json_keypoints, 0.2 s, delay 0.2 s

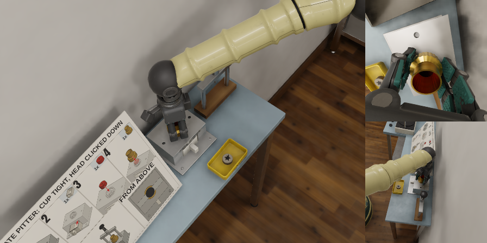R 714 259 92, 1 0 -100, 96 -28 1, 49. Camera 160 470 1118, 47 -20 -86, -52 -85 -9
{"arm": {"points": [713.7, 259.0, 211.6, 681.1, 268.3, 91.4, 747.6, 249.0, 91.8]}}

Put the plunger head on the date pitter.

{"arm": {"points": [714.1, 259.0, 211.4, 674.1, 270.7, 91.2, 755.0, 246.5, 91.6]}}
